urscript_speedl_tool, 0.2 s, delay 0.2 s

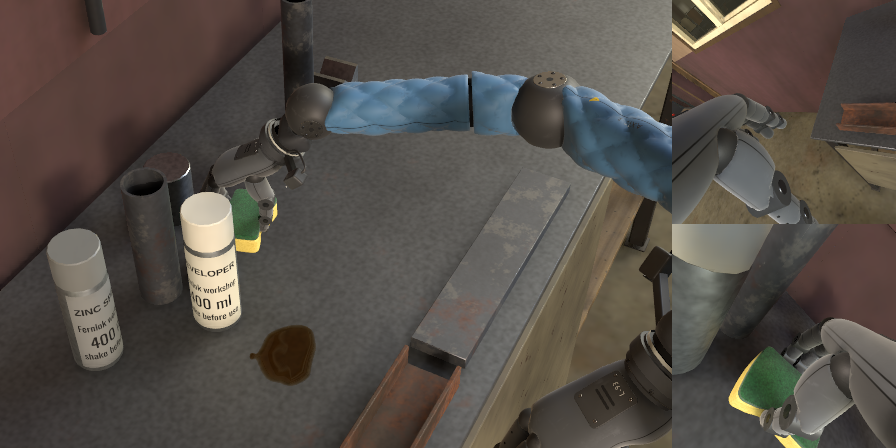R -138 1026 1101, 0 100 0, -98 0 20, 44, tips 17 15 124, 26 76 125, 6 75 124, -15 72 121. L 182 758 499, 0 100 0, 96 0 29, 96, tips 17 13 122, 29 -106 124, 6 -107 125, -18 -107 121. Camera 1097, 0 69 73, 100 0 0

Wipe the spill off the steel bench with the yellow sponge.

speedl(in_tool([0.086, -0.187, -0.034, -0.01, -0.02, -0.55]), a=5) # right
rq_move(175) # right
set_thumb([0.000, 0.000, 0.000]) # right
set_index([0.000, 0.000, 0.000]) # right
set_middle([0.000, 0.000, 0.000]) # right
set_ring([0.000, 0.000, 0.000]) # right
speedl(in_tool([-0.001, 0.002, -0.001, 0.00, 0.00, 0.00]), a=5) # left
rq_move(0) # left
set_thumb([0.000, 0.000, 0.000]) # left
set_index([0.000, 0.000, 0.000]) # left
set_middle([0.000, 0.000, 0.000]) # left
set_ring([0.000, 0.000, 0.000]) # left
